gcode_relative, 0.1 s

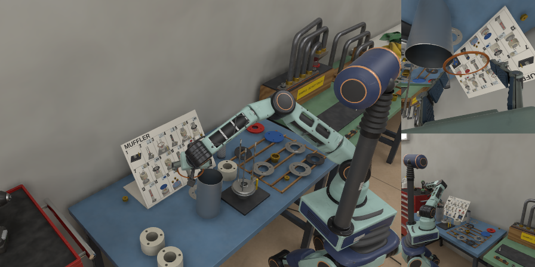R 367 508 239, 66 -18 -73, 28 96 1, 107. Base. Camera -637 945 1144, 74 -36 -57, -44 -90 0

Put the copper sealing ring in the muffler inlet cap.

G91 G1 X-2.7 Y-16.9 Z16.3 A0.0 B-0.1 C-0.4 S103.3
